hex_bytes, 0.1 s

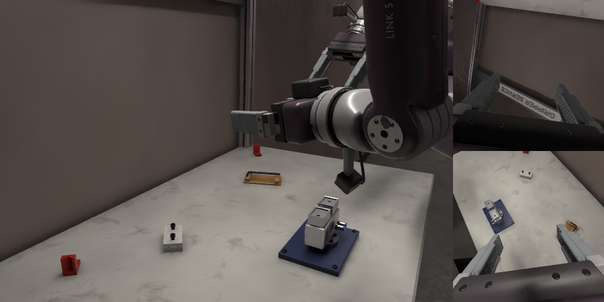R 244 87 838, -54 78 -33, -58 -6 81, 94. L 62 102 529, -51 13 85, -85 10 -52, 94. Base. Camera 378, 0 29 96, 100 0 0

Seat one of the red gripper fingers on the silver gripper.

78E8E384F75F73F9B720B8007FF7FC800800800000800800800
